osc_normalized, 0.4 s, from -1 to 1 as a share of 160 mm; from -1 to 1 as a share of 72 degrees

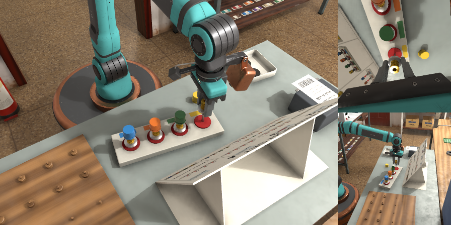R 663 -221 90, 0 0 -100, -80 59 0, 34. Camera 866 -693 664, -36 54 -76, 83 55 -1

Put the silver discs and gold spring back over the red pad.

[-0.001, -0.002, -0.034, 0.000, 0.000, 0.000, 1.00]
